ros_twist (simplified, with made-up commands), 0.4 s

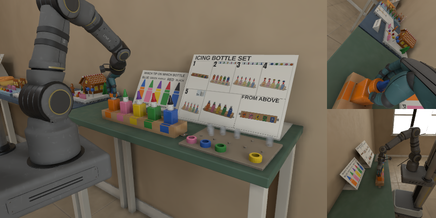R 394 269 111, 0 0 -100, 17 99 0, 26, tips 13 20 104, 20 58 105, 5 59 105. Base. Camera -98 -661 329, 62 74 -28, 76 -65 -4

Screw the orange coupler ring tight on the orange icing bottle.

twist: {linear: {x: -0.002, y: -0.002, z: 0.000}, angular: {x: 0.01, y: 0.01, z: -1.29}}
gripper: {position: 0.010}
thumb: {thumb_x: 0.000, thumb_y: 0.000, thumb_z: 0.000}
index: {index_x: 0.000, index_y: 0.000, index_z: 0.000}
middle: {middle_x: 0.000, middle_y: 0.000, middle_z: 0.000}
cmd_vel: {linear: {x: 0.000, y: 0.000}, angular: {z: 0.000}}
